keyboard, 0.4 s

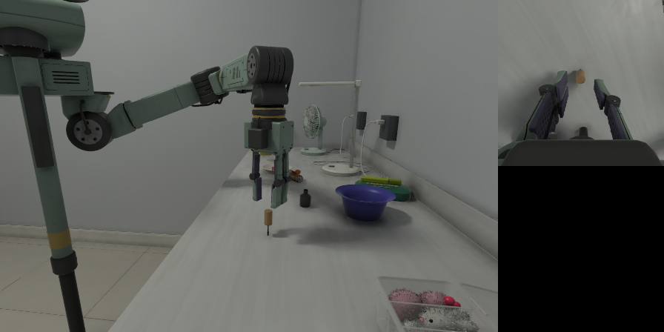R 38 182 530, 0 100 0, -81 0 59, 40. Camera 275, 0 23 97, 100 0 0

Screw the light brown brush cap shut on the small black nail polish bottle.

> d1 f28 x11
